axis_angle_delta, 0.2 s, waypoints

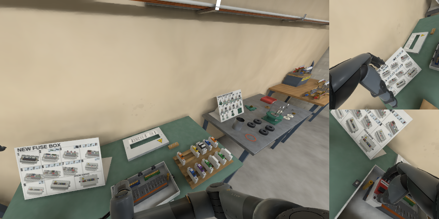R 388 128 928, -1 0 -100, 97 23 -1, 39, tips 16 19 124, 26 74 125, 6 75 124, -14 43 56. L 430 466 1301, 0 0 -100, -97 26 0, 96, tips 17 13 122, 29 -106 123, 6 -107 125, -18 -107 121. Base. Head -14 34. Camera 136 -22 1604, 80 -20 -56, -25 -97 0

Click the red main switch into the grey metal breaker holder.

right position: 0.0 0.0 -0.2; rotation: -0.18 0.97 0.13 0.1; gripper: 2.5; thumb: 0.2 2.6 -0.6; index: -0.1 -1.2 -0.2; middle: 0.0 -1.4 -0.4; ring: 0.0 0.0 0.0
left position: 0.0 0.0 0.0; thumb: 0.0 0.0 0.0; index: 0.0 0.0 0.0; middle: 0.0 0.0 0.0
base: 0.0 0.0 0.0
head: 0.0 -0.1
